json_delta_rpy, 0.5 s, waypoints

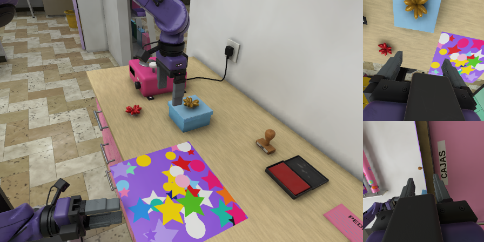R 547 10 -1, 87 49 0, 0 0 -100, 45. L 564 323 162, 0 0 -100, 71 -70 0, 94. Camera 759 -252 517, -20 77 -60, 95 30 7

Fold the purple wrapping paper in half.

{"right": {"position": {"x": 29.8, "y": 25.6, "z": -0.5}, "rotation": {"roll": -0.1, "pitch": 0.1, "yaw": 0.0}}, "left": {"position": {"x": 0.2, "y": 0.3, "z": -0.3}}}
